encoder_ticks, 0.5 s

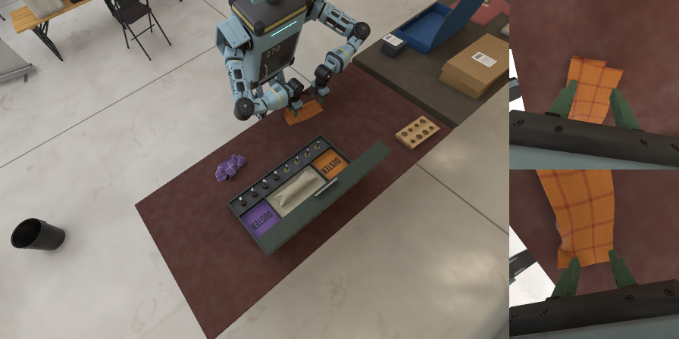R joints 75 31 -90 118 -117 89 6, 329 -94 868, -1 0 -100, 99 -15 -1, 44. L joints 83 28 -97 112 68 -83 -9, 354 84 868, -2 1 -100, 99 -11 -2, 51. Torso joints 494. Base. Camera 1022 -785 2036, -41 21 -89, 60 79 -9
2906,2404,1029,3394,716,3059,2116,44,2998,2369,950,3327,2827,1104,1940,51,494,0,0,2048

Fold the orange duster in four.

2874,2402,1021,3340,689,3022,2121,44,2974,2341,938,3240,2813,1141,1868,44,494,0,0,2048
